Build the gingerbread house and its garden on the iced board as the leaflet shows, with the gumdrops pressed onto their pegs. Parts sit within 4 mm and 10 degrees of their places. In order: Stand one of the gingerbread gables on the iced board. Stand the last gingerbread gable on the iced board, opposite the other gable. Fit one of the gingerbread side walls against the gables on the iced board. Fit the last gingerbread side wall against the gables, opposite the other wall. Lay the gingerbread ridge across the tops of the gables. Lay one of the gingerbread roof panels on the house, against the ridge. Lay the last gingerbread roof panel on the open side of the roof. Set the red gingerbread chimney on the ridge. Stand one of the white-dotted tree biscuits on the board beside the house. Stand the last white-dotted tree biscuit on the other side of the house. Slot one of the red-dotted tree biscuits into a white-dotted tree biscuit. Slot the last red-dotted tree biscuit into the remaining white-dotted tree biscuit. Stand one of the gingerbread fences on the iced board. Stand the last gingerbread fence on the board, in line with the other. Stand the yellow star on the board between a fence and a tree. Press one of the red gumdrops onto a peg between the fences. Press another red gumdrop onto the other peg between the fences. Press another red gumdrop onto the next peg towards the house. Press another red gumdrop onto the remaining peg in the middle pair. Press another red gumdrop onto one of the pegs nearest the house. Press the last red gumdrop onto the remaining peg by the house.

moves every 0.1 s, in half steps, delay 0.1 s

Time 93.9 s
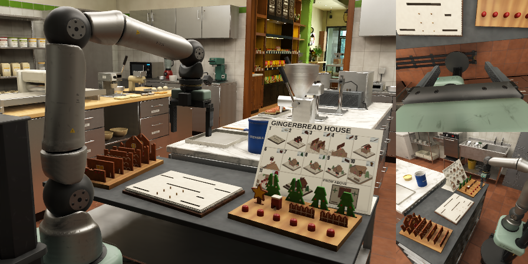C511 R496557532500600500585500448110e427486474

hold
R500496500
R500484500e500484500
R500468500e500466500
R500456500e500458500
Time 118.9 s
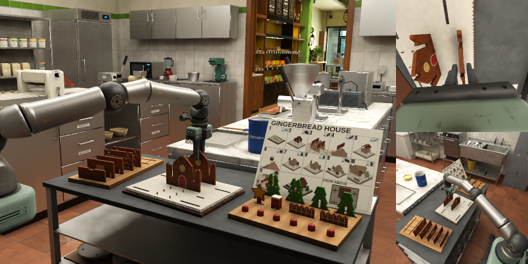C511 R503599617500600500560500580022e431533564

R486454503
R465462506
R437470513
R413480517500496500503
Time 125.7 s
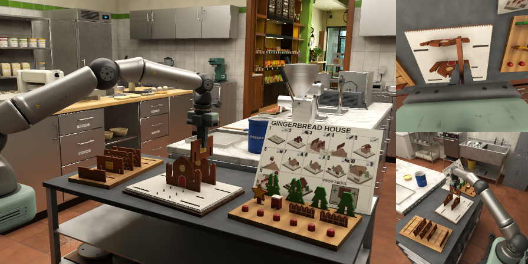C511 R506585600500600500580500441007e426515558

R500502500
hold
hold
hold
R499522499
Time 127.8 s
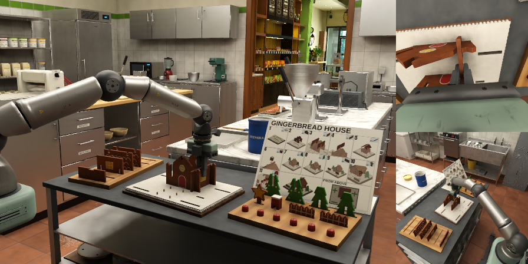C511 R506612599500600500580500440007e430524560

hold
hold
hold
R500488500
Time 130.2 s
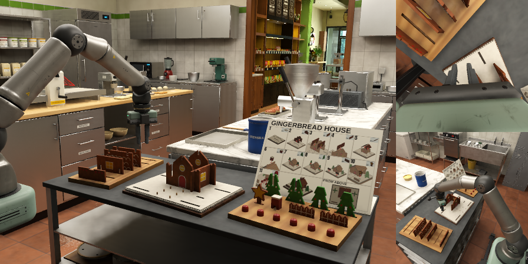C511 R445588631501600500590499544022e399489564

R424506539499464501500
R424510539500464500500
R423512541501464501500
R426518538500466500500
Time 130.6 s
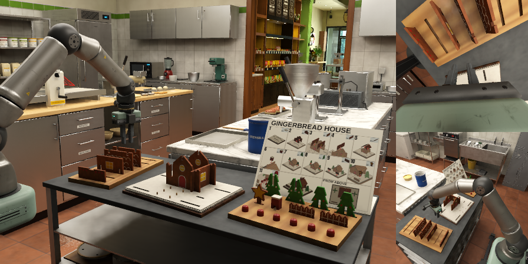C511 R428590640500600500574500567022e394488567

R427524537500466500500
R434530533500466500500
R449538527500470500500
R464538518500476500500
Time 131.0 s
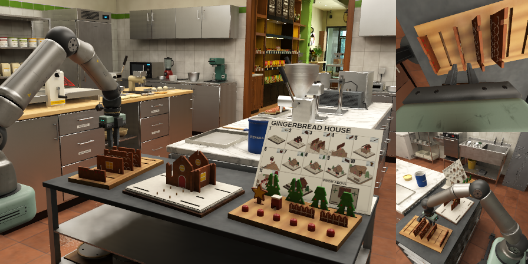C511 R412596647500600500554500584022e391490572

R481532510501484501500
R493520504501492501500
R499508501
R500502500500498500500
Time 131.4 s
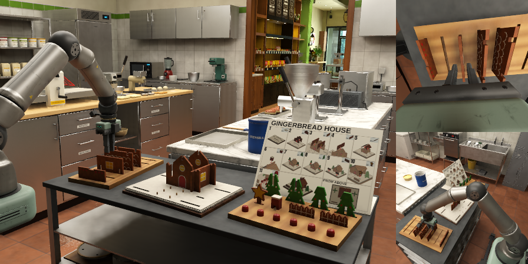C511 R409602649500600500545500589022e391493576

hold
hold
R500520500
R500540500
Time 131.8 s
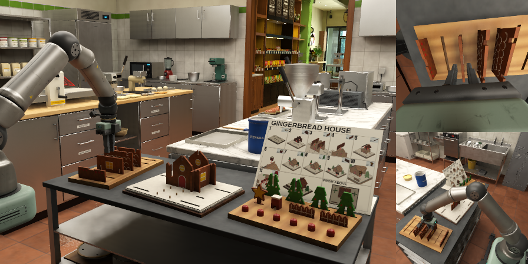C511 R409602649500600500544500590022e391494576

R500552500
R500550500
R500540497
R501528499
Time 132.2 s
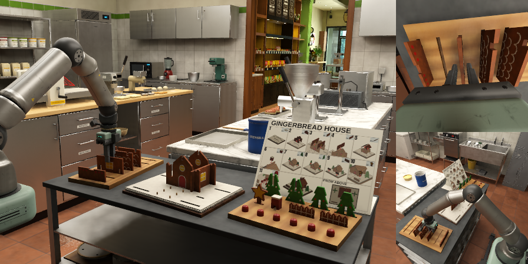C511 R409613649500600500544500590022e393499579

R500514500
hold
hold
R500500500500500500478
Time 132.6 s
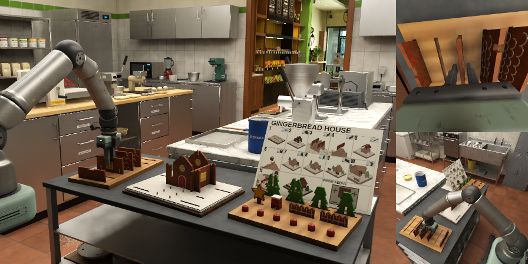C511 R409616649500600500544500590022e393500581

R500500500
hold
hold
R500496500
R500476500500502500500
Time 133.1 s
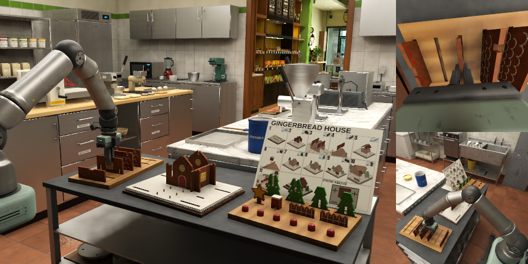C511 R409616649500600500544500590007e393500581

R501456499500506500500
R511444495500516500500
R521440491500526500500
R531438487500534500500
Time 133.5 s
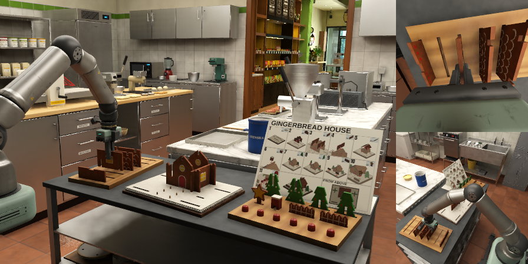C511 R410608649500600500550500587007e392496578

R540440481500536500500
R550446477500536500500
R554448476500538500500
R556450477499538501500
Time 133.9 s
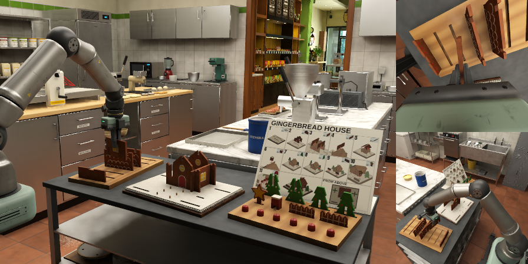C511 R418594645500600500571500570007e391490571

R557454476499536501500
R560458473500536500500
R560460473499538499500
R563462473499538499500
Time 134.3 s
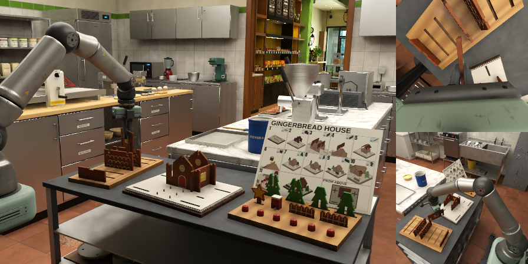C511 R431584639499600500588500547007e393487567

R563466473500536500500
R566470470500536500500
R566474470500536500500
R569480470500536500500
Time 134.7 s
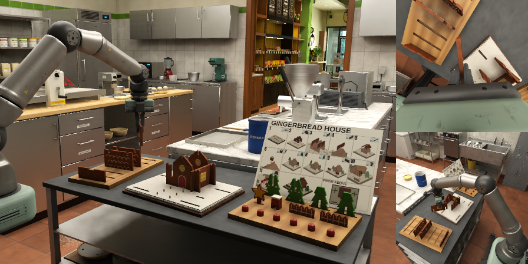C511 R446576633500600500598500519007e396487564

R570484469500538500500
R570492469500538500500
R570496469500536500500
R570502469500536500500
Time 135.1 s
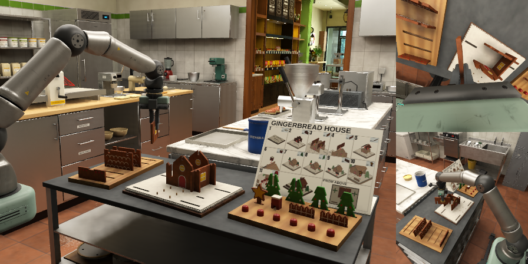C511 R461573626500600500600500490007e401490563

R571508468499536499500
R569516470500536497500
R564526472501536499500
R550538477500534500500
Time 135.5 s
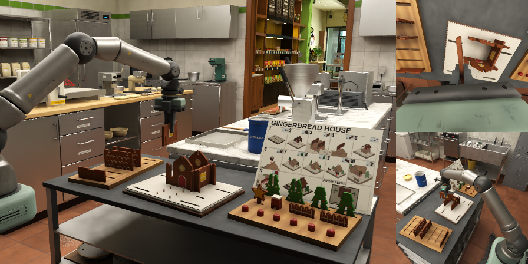C511 R477574619500600500593500463007e408496563

R534546484500530500500
R519540493500522500500
R509530497500516500500
R501516499
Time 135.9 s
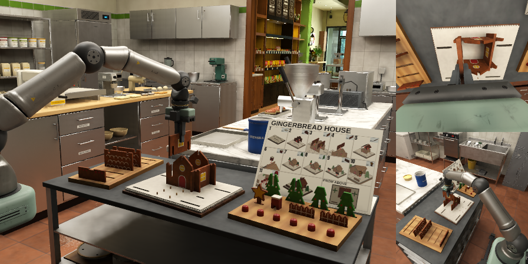C511 R485583615500600500582500443007e414503564

hold
R500498500
hold
R500504500
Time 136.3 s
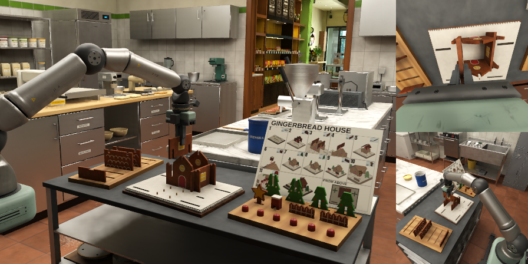C511 R485585615500600500580500440007e414503565

R499524499501500499500
R499544499
R500552500
R501552499
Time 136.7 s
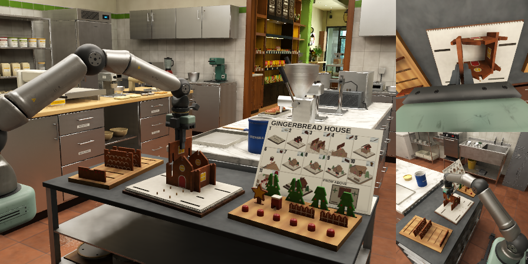C511 R485590615500600500580500440007e415504565

R501544499
R500536500
R499530501
R500528500
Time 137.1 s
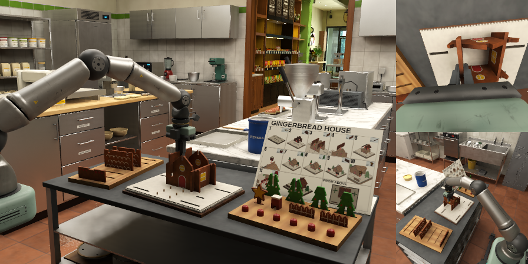C511 R485601615500600500580500440007e417508566

R500534500
R499540501
R499536501
R500526500
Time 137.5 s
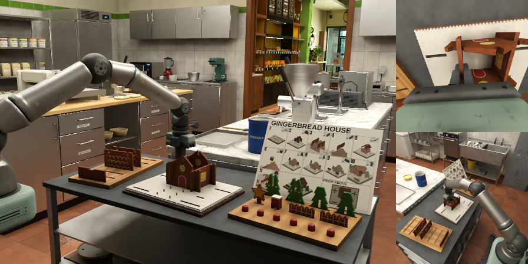C511 R485608615500600500580500440007e418511567

R500514500
hold
hold
hold
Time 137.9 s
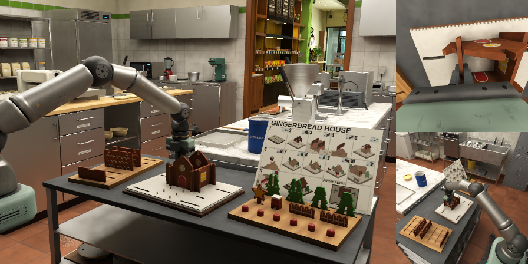C511 R485612615500600500580500440007e419513568

R500500500500500500515
hold
hold
hold
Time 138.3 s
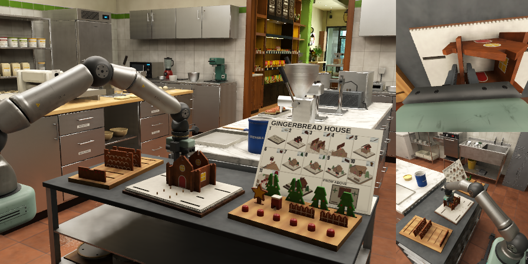C511 R485612615500600500580500440022e419513568

R500496500
R500476500
R499454499500498500500
R492444500500488500500
R477442502500474500500
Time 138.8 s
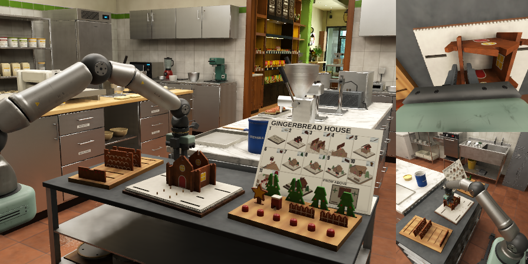C511 R485607615500600500580500441022e418510567

R459446503500466500500
R445452506500464500500
R435462507500462500500
R432470507499462499500
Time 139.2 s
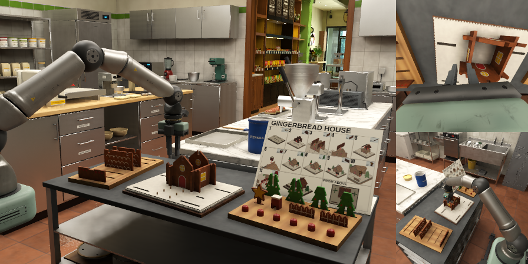C511 R477595616501600501592500461022e412500564

R429474507499462499500
R426478507500462500500
R425484506500464500500
R426488507500464500500
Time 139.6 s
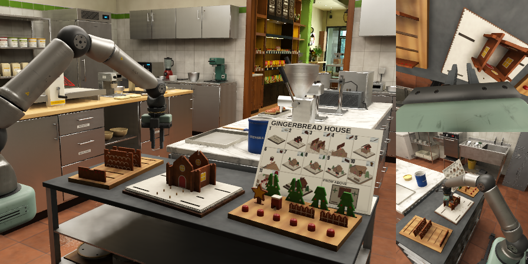C511 R461589617501600501599499490022e402489560

R425492508500462500500
R425496508500462500500
R423500507500462500500
R423504507499462501500
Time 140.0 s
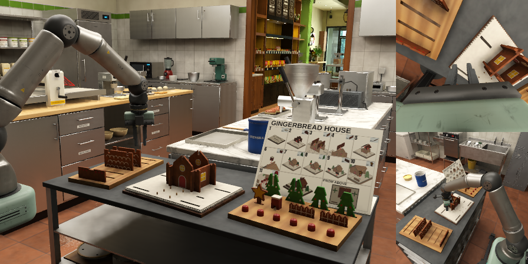C511 R444587619502600502598498519022e395482557

R425510508500462500500
R426516507500464500500
R428520506500464500500
R428524508500462500500
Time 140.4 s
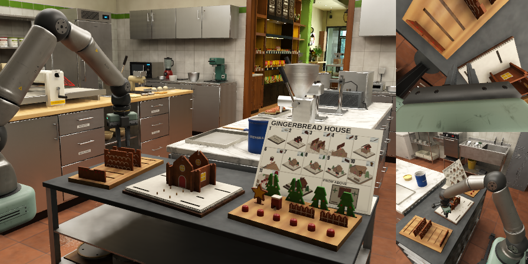C511 R427589620501600502588498547022e389478555

R428526508500462500500
R429528507500464500500
R432530507500464500500
R435534507499462499500
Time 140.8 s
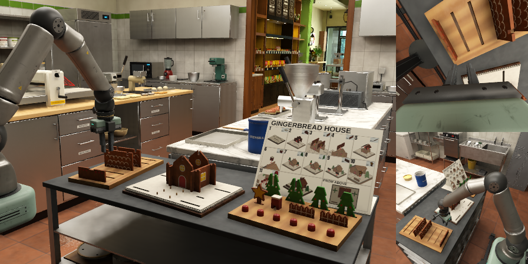C511 R411595622501600502571498570022e386477557

R439536506500464500500
R450536506500470500500
R470530504500480500500
R487520501500488500500
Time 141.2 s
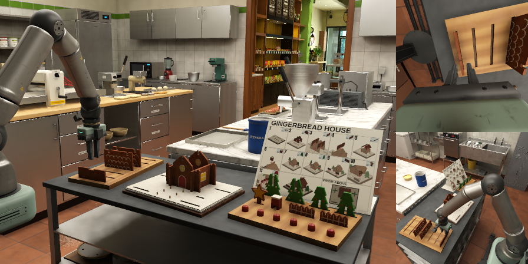C511 R398603624501600502550498587022e384479561

R497510500
hold
R500500500
hold
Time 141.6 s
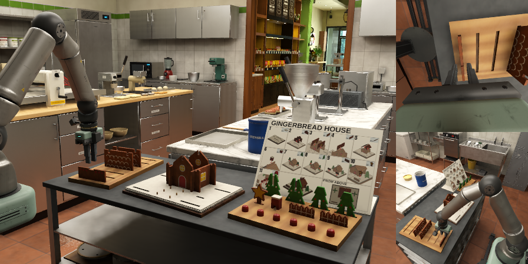C511 R396606624501600502545498589022e385480563

R500502500
R500520500
R501540501
R501550501500498500500
R500550500
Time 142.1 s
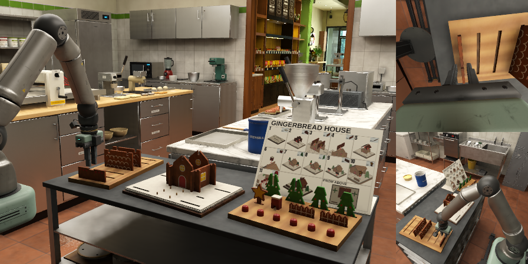C511 R396610624501600502545498589022e386482565

R500538500
R501524501
R500512500
hold
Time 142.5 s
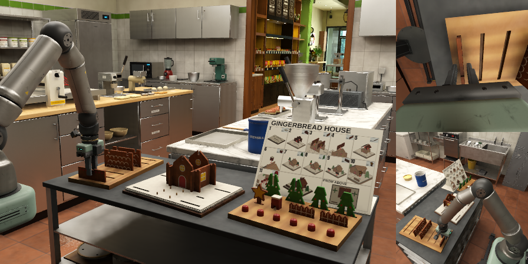C511 R396619624501600502544498590022e388487570

hold
R500500500500500500478
hold
hold
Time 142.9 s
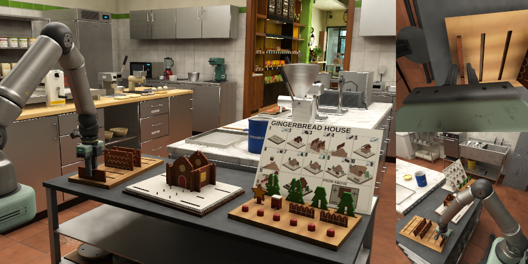C511 R396619624501600502544498590011e388487570

hold
R501496501
R500478500500502500500
R503458500501504499500
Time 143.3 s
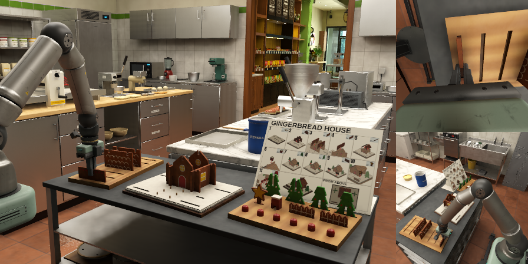C511 R396619624501600502544498590007e388487570

R511444497501514499500
R523440495501526499500
R538440494500532497500
R553442491500534497500
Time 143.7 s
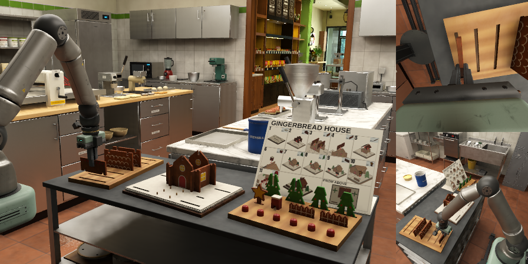C511 R399608623502600503554496584007e385481564

R560446490500534497500
R564450489500536497500
R565454490500536497500
R568456490502534496500
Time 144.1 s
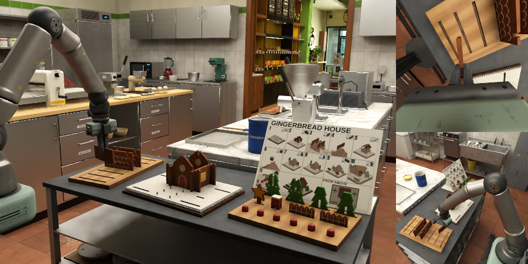C511 R411595621505600502575495566007e384476557

R570460489502534496500
R571462487500536497500
R572464489500536497500
R572466489502534496500
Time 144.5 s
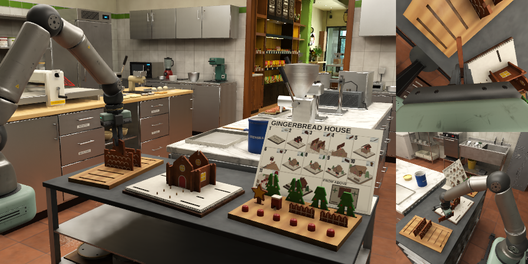C511 R427586619508600501590492544007e385475554

R575468489500534494500
R577472487499534496500
R577478487500534497500
R577480487502536496500
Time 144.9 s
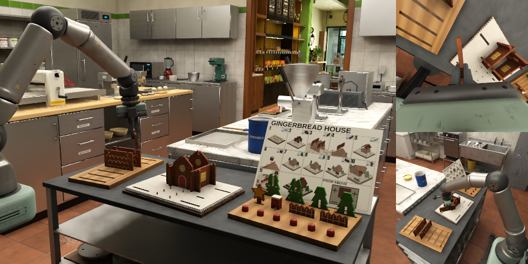C511 R444579616511599498598490518007e388477555

R578482486502536496500
R579488488502534496500
R579492488502534496500
R579496488500536497500
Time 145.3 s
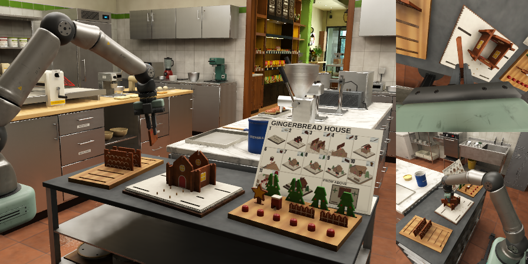C511 R461575613513599496599487491007e394482557

R579500488500534497500
R581502486502534496500
R580504485502536496500
R577510487502534496500
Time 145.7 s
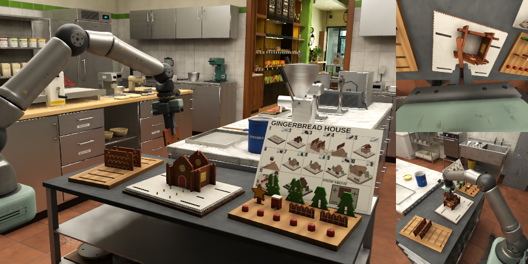C511 R479575610513599493592485464007e403490561

R567518491502530496500
R553520491500524497500
R530516494500516497500
R511512497500508497500
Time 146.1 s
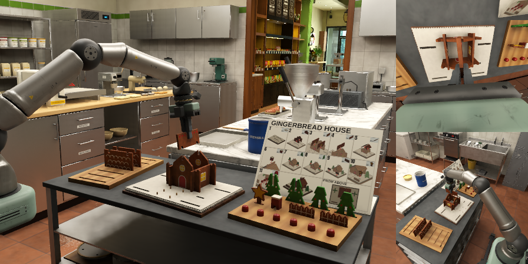C511 R494578608513599490581483444007e413501564

hold
hold
hold
R500500500
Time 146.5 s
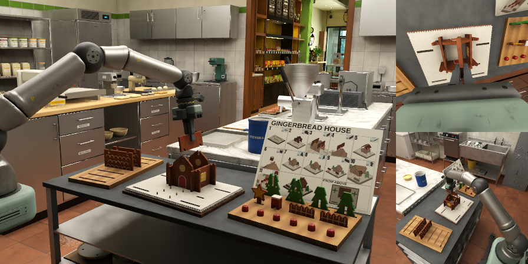C511 R495580607514598490579482441007e413502565

hold
R500510500
R500528500
R500536500
R500528500
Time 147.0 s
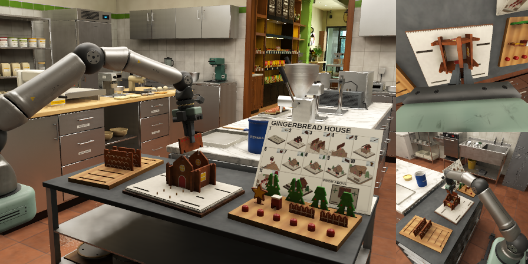C511 R496583607514598490579482441007e414503565

R497514503
R494506506
R496504504504500504500
R500506500510500510500
